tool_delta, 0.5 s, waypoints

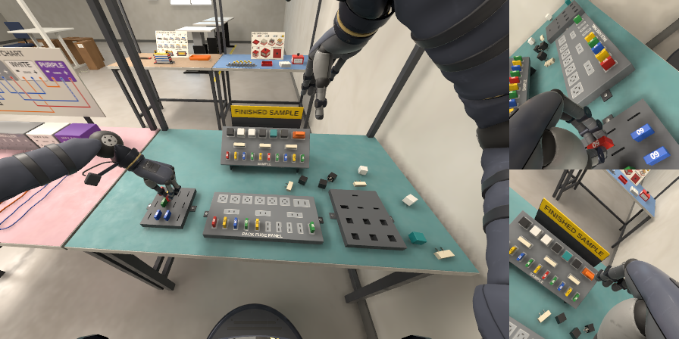R 124 152 362, 0 100 0, 0 0 100, 96, tips 15 -12 123, 21 106 124, 4 106 125, -13 107 122, -28 104 102. L -292 468 347, 0 100 0, -100 0 6, 4, tips 15 -36 124, 24 -56 126, 6 -56 125, -10 -42 56, -22 -42 51. Base. Head 0 45. Camera 551, 0 71 71, 100 0 0

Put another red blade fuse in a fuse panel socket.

R500500500t500500500 L537314491502499493496t501489497i499506498m500505498r500500500l500500500 B500500500
